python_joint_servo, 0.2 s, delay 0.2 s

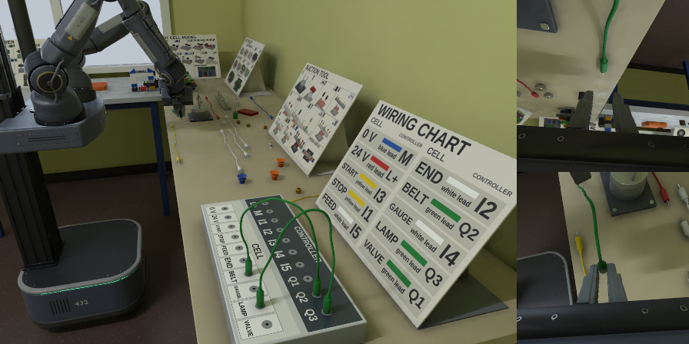R joints -16 44 -22 107 55 39 -129, 468 -72 861, 9 59 -80, 99 -14 0, 11. L joints 6 60 30 99 -80 94 -17, 450 224 851, -4 70 -71, -100 -6 0, 26. Torso joints 506. Base. Camera 393 -1525 1267, 23 88 -42, 97 -26 0
right.servo_j([-0.277, 0.762, -0.385, 1.875, 0.960, 0.684, -2.249])
right.gripper.move(0.011)
left.servo_j([0.111, 1.051, 0.521, 1.734, -1.397, 1.645, -0.297])
left.gripper.move(0.026)
torso.move(0.506)
base.move(0.000, 0.000, 0.000)

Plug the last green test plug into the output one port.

right.servo_j([-0.221, 0.755, -0.342, 1.886, 1.011, 0.695, -2.310])
right.gripper.move(0.000)
left.servo_j([0.110, 1.055, 0.518, 1.731, -1.398, 1.646, -0.298])
